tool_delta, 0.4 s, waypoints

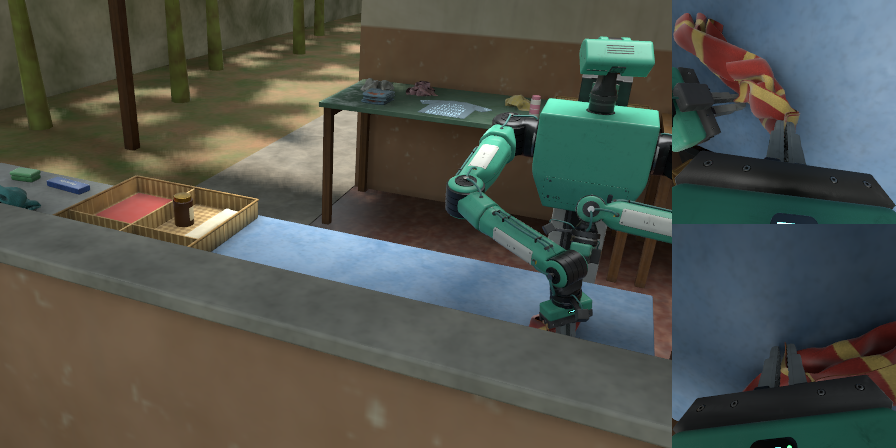R 571 885 1295, 18 98 5, -95 19 -25, 10. L 623 815 1424, -15 93 -34, 46 37 80, 3. Base. Camera 903, 1 41 91, 100 -2 0

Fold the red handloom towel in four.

R500503500503500500491 L500500500500500500501 B500500500
